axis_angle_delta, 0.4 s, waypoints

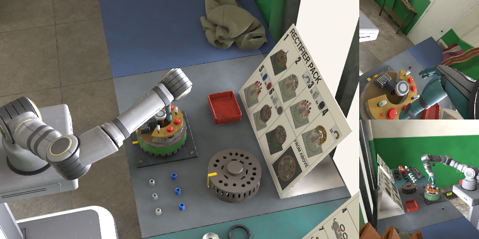R 466 -1 155, 0 0 -100, 1 100 0, 81, tips 13 -12 103, 20 90 104, 5 91 104. Base. Camera 315 -1001 1279, 12 64 -76, 98 -21 -2

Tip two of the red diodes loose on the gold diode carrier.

position: 0.3 0.1 -0.3; rotation: 0.00 -0.02 1.00 1.0; thumb: 0.0 0.3 0.1; index: 0.0 -0.3 0.1; middle: 0.0 -0.3 0.0
